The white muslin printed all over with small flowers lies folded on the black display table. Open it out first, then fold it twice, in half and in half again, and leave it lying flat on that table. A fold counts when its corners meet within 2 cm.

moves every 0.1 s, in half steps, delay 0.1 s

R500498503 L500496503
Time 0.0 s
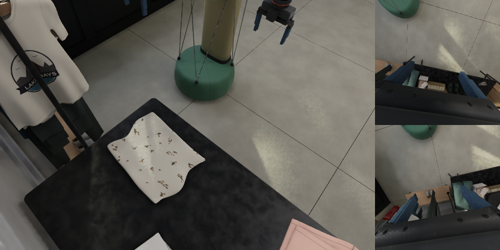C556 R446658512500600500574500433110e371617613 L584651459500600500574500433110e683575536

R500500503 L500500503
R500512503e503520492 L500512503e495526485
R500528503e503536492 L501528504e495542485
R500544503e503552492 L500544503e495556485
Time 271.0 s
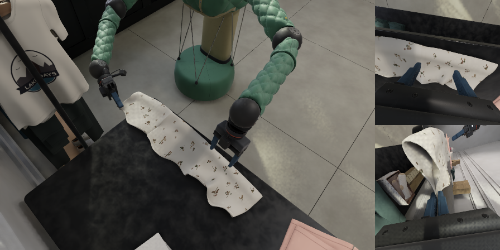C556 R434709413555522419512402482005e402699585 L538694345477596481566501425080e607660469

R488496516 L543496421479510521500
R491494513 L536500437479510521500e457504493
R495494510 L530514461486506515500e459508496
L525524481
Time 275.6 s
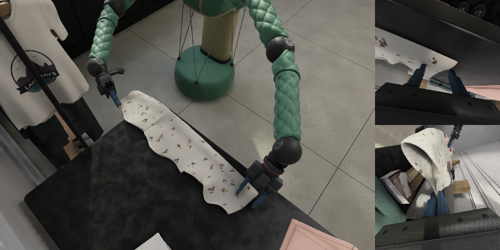C556 R432709415555522419512402482005e400700587 L554707315447568449576511436045e605672469

L493494514
L492496512500500500490
L489496512499500498490
L489494512500500500490
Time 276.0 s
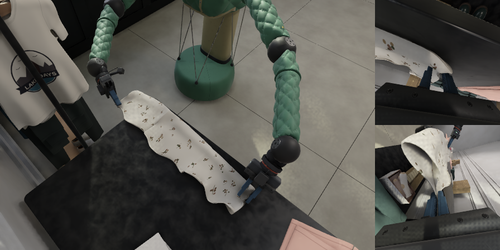C556 R432709415555522419512402482005e400700587 L553706316447568449576512436024e608672470

L492494512500500500490
L492496512500500500492
L492494512500500500493
L492494512500500500495
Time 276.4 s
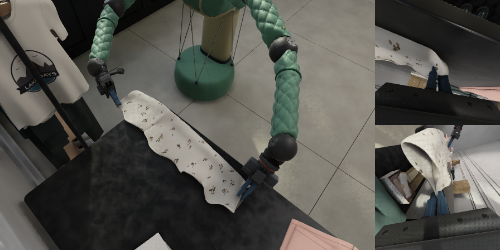C556 R432709415555522419512402482005e400700587 L551706318447568449576512436006e610673470

hold
hold
hold
L498494504
hold
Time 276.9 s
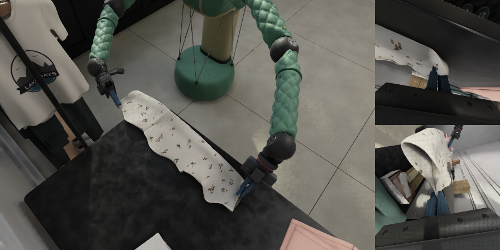C556 R432709415555522419512402482005e400700587 L550706318447568449576512436005e610673470

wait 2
L501494504
L503486503
R501496502 L503470503
R504494499 L504450505
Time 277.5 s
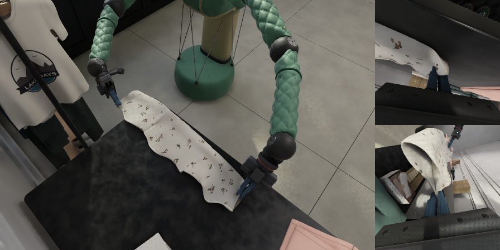C556 R432709415555522419512402482005e400700587 L550704318447568450576512436005e610672470

R507494496 L502430506500500503500
R513494494 L501414507e463460487
R519496489 L499402508501500502500e457454487
R522494483 L496392514501500502500e458456486
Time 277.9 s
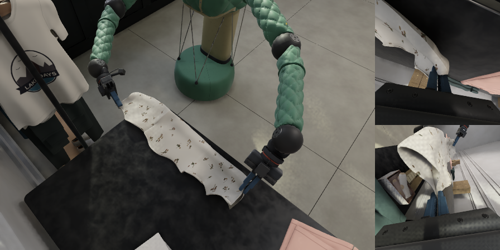C556 R435709413555522419512402482005e402699585 L551688318446568450576513436005e610665470

R523494480 L487392519501502502500e461458492
R525494481 L480392525500502500500
R525496481 L473394534499504498500
R521494484 L466402540
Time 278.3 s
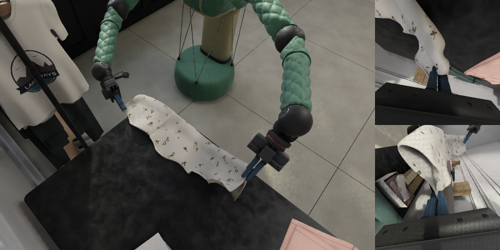C556 R440709409555522419512402482005e408698581 L547668322445568451575513435005e611657470

R519496486 L460404548499504498500
R513496491 L455414552497504497500
L449420557495504497500
L442426564495504497500
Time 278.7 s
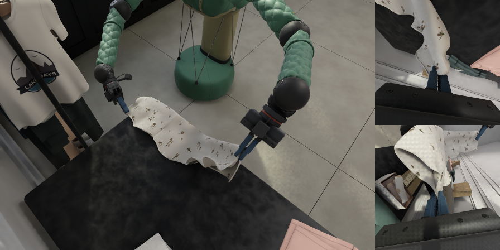C556 R442709406555522419512402482005e411698578 L537650332446568450574510433005e615653471

L442434564495506494500e489482496
L439442566493506492500e489484496
L432452572492506491500e489490496
L435464572492506491500e490498498
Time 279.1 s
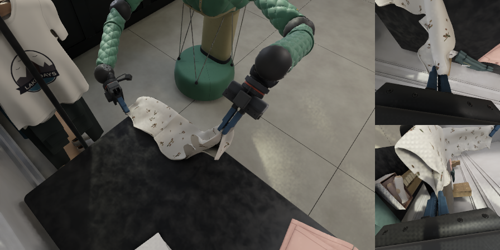C556 R442709406555522419512402482005e411698578 L525639346448568449572503431005e618650472

L437472568491506492500e489500496
R501496502 L443478560492506494500e486504496
L453486549495504494500e482502494
L468492536496502495500
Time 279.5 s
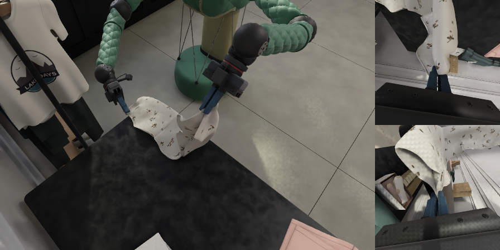C556 R443709406555522419512402482005e411698578 L513636357449568447570496429005e619649472

hold
L498496507
hold
hold
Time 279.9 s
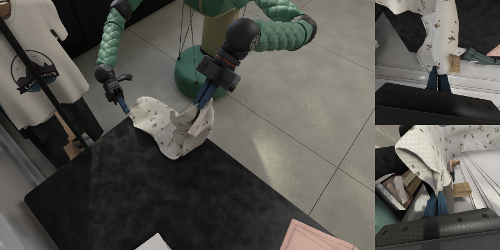C556 R443709406555522419512402482005e411698578 L512636359450568447570495428004e619649472

hold
L500494503499502498500
L498496504
L498496504
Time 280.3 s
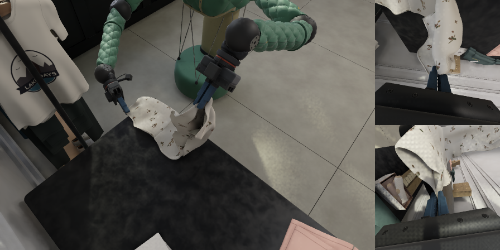C556 R443709406555522419512402482005e411698578 L511635359450568447569495428004e619649472

hold
hold
hold
hold
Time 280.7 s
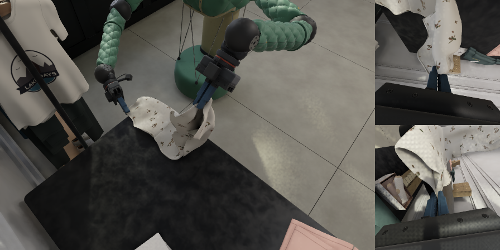C556 R443709406555522419512402482005e411698578 L511636359450568447569495428004e619649472

hold
hold
hold
hold
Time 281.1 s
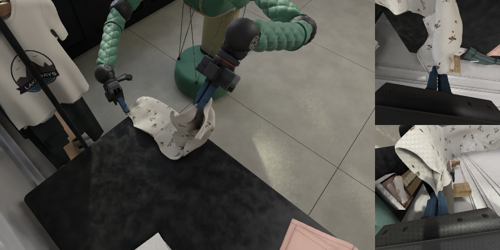C556 R443709406555522419512402482005e411698578 L511636359450568447569495428004e619649472

hold
hold
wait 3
L485496516497500497500
L467500532496500495500
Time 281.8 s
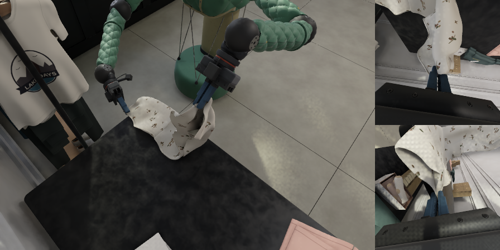C556 R443709406555522419512402482005e411698578 L511636360450568446569494428004e619649472

L447506546492502494500
L441510554491502492500
L435518559489504491500e478508493
L433524563488504489500e478506493
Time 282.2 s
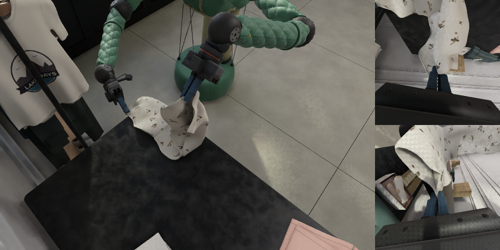C556 R443709406555522419512402482005e411698578 L499639370453567443568486428004e618650472

L434534565487504488500
L436542566487504488500
L442552561488506489500
L443556560488506489500
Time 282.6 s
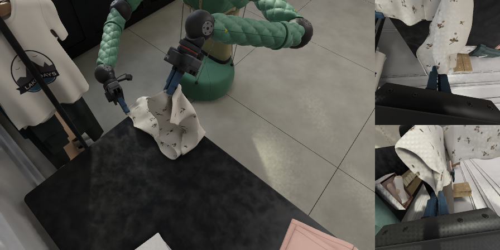C556 R443709406555522419512402482005e411698578 L486648382457566438564475428004e616653471

L445562558488504489500e475520493
L448562556488504489500e475518493
L451564556488504489500
L454566553488504489500
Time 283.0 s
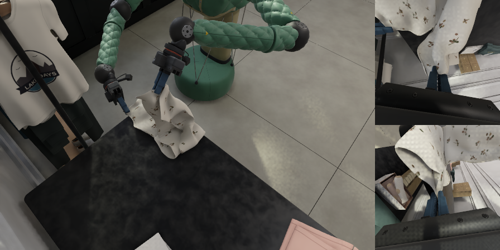C556 R443709406555522419512402482005e411698578 L475661393460563434560464429004e613656470

L454574553488504489500
L455574549489504491500
L458574549491504492500e471528494
L460576548492502494500e468528493
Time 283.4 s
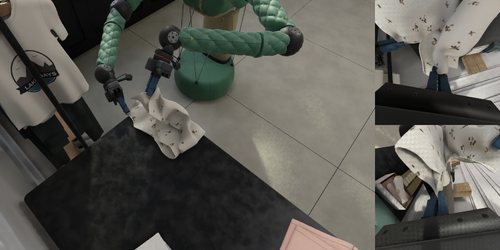C556 R443709406555522419512402482005e411698578 L466677403462561431556455430004e609661469

L466568543493502495500e465528493
L470562536495502494500
L477550528496502495500
L483536523496500498500
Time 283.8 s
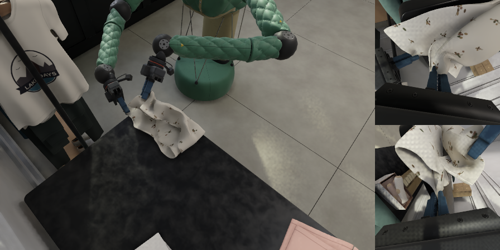C556 R443709406555522419512402482005e411699578 L460690410463560429553451431004e605666468

L491520513
hold
hold
hold
hold
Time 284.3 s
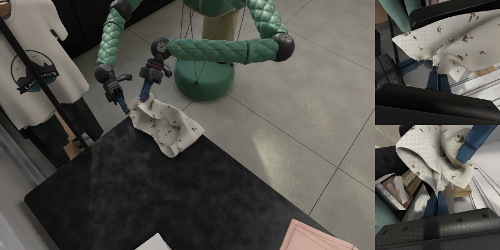C556 R443709406555522419512402482005e411698578 L458693411463559428554450432004e604667468

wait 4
L492498509499500498500e482496497
L483500517497500497500e473502497
L476504524e466504495
L476512524496500495500e466512495
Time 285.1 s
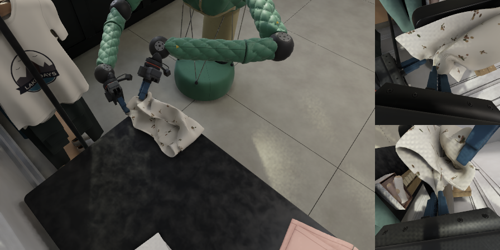C556 R443709406555522419512402482005e412697578 L456694414464559428553449432004e601666468

L479514518e470518496
L483512514496500498500e475518498
L492508509e483514499
L497502505e489510499
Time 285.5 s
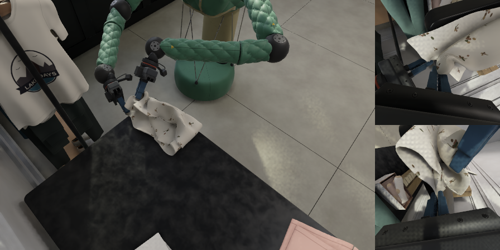C556 R443709406555522419512402482005e412698578 L452697416465558426552447433004e598668467

Le492506499
hold
hold
hold
hold
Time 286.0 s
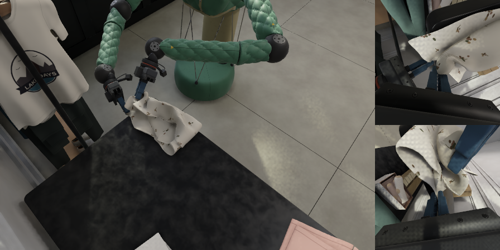C556 R443709406555522419512402482005e412698578 L452697416465558426552447433004e598668467

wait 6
L507504496
L513510491
L516514488
L515508490500500500510
L511502491
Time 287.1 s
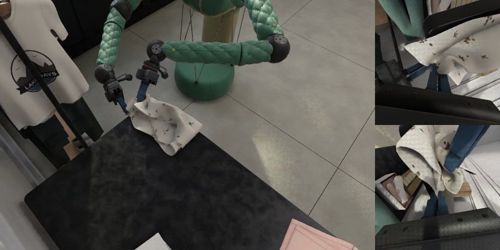C556 R443709406555522419512402482005e412698578 L455700414465558426552447433004e600669468

L508494493500500500518
L506490498
L507488502
L506486510
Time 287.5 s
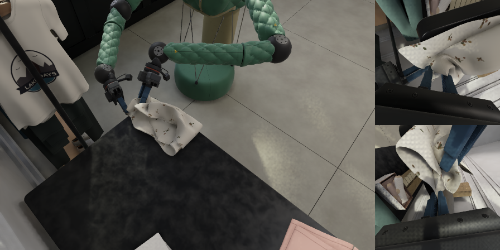C556 R443709406555522419512402482005e412698578 L456700412465558427553447433022e602669468

L510480521
L513474531
L517466538500500500503
L520456544500500500503e511486501
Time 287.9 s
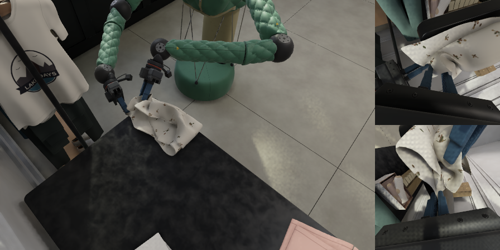C556 R443709406555522419512402482005e412698578 L459696417465558427552447433022e605668469

L521452543500500500503e511482501
L513466531
hold
hold
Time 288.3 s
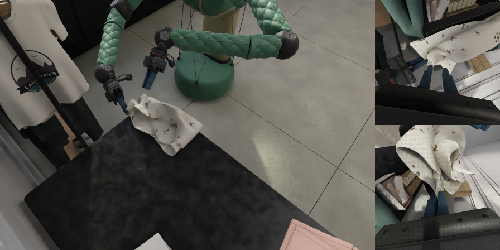C556 R443709406555522419512402482005e412698578 L462689423464558427552447433025e607665469

hold
L500496503
hold
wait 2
L508476501
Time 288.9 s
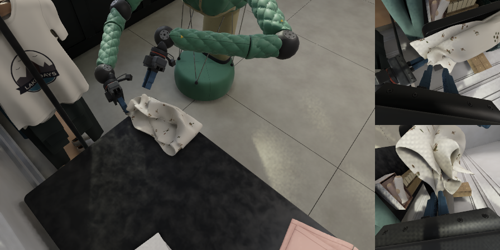C556 R443709406555522419512402482005e412698578 L462689423465558427552447433025e607665469

L517456498
L531438489
L538438477
L549450450
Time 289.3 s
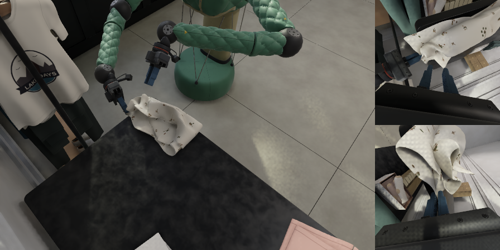C556 R443709406555522419512402482005e412698578 L467680421464558427552447433025e612661470

L556466425e535492510
L559480409e532494509
L556486406e525494507
L553490409
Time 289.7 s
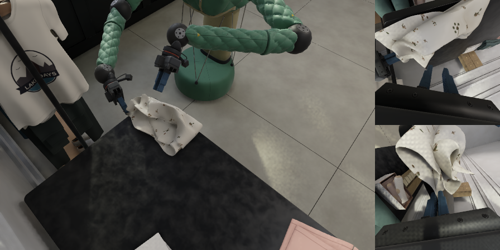C556 R443709406555522419512402482005e412698578 L479675403465558427552447433025e620659472

L551490416500504497503
L538494440505512490500
L522498473508522482506
L511502491513528478500
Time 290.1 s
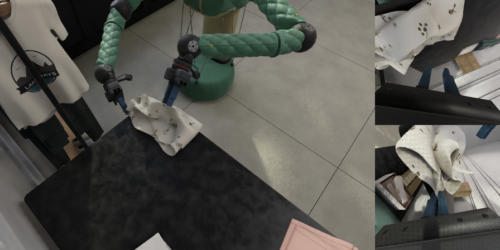C556 R443709406555522419512402482005e411698578 L487675390463563432543447427031e624658474

L510504494514528477504
L511504491514528477500
L512506492513528478504
L513508491513528478500
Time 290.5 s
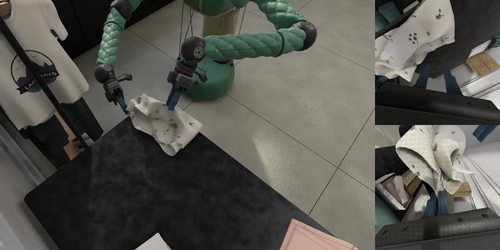C556 R443709406555522419512402482005e411698578 L489677388461575447519450416039e622656473

L513508491513528475504e464492489
L513508491513528475500e460488487
L512508492514528477503
L515510493514526477500
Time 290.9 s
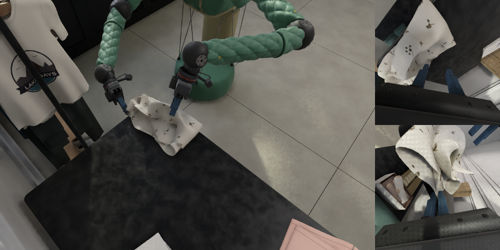C556 R443709406555522419512402482005e412697578 L492679385466586462493457410046e618653472

L515510493514528477504
L515510493513528478500
L515510493513528478504
L515510495513528475500
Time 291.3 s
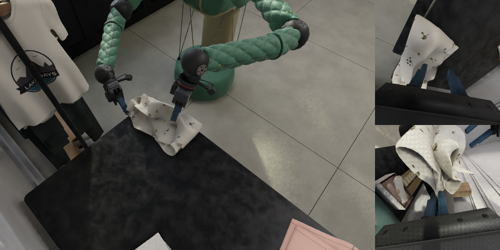C556 R443709406555522419512402482005e412697578 L495682383473594477469469410054e611652470

L515510495513526475503
L515510495513528475500
L516512494514528477504
L516510497513528478500
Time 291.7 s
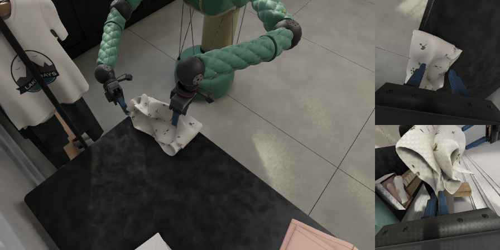C556 R443709406555522419512402482005e412697578 L498685382486599491448485416061e602651468

L516512497513526478500
L515520495510522481500
L518528493507516483500e449504494
L516534491e468510496
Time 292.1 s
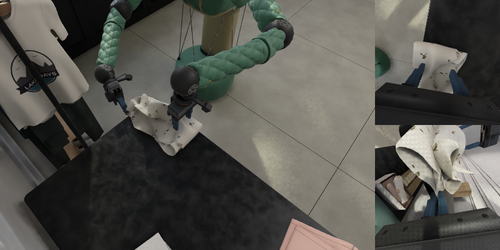C556 R443709406555522419512402482005e412698578 L501690380499600500434499425061e595650467

L515536493500504497503
L510536494
L509534495500500500500
L510528494
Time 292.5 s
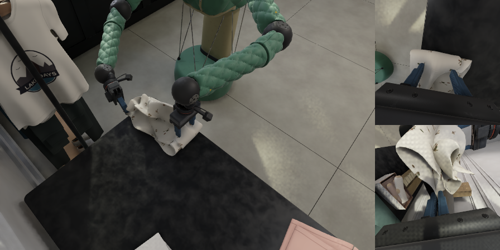C556 R443709406555522419512402482005e412697578 L503698378500600500433500426064e595653467

L512524492
L513524491
L512520492500500500497
L510516494500500500496
